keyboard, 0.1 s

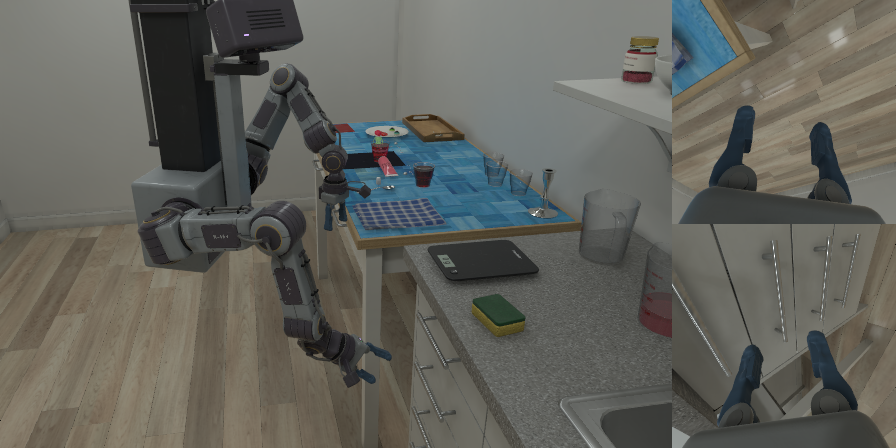R 81 802 1007, 76 62 21, -57 78 -26, 47. L -9 625 1408, 0 100 0, -55 0 -83, 58. Base. Camera 1546, -1 41 91, 100 1 0

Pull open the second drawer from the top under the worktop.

R> d11 f13 w5 i2 e2 l3
